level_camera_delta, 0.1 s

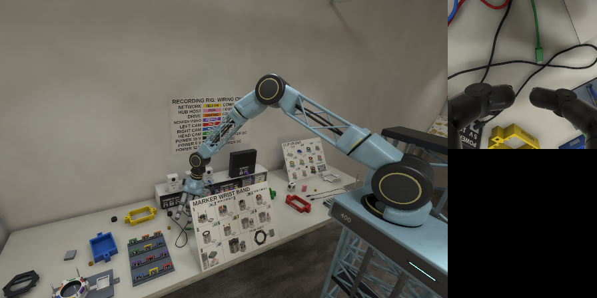R -142 729 919, -17 98 -10, -13 -12 -98, 14, tips 0 -20 158, 30 122 159, 0 18 160, -30 124 158. Base. Camera 1636, 2 39 92, 100 -5 0

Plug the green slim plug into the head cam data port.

R503527468500479500501t500500500i500504496m500500500r500502498 B500500500
